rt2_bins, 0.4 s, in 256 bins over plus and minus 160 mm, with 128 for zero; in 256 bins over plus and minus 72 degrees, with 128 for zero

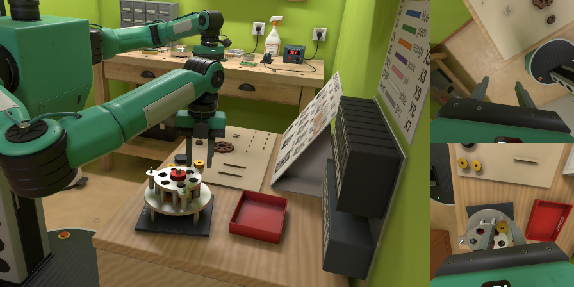R 590 -146 120, 0 0 -100, 97 25 0, 36. L 470 429 184, 0 0 -100, -70 -71 0, 60. Camera 766 -878 503, -17 90 -41, 98 21 6

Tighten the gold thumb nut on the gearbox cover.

0 128 128 128 128 128 175 170 128 128 128 128 128 128 115
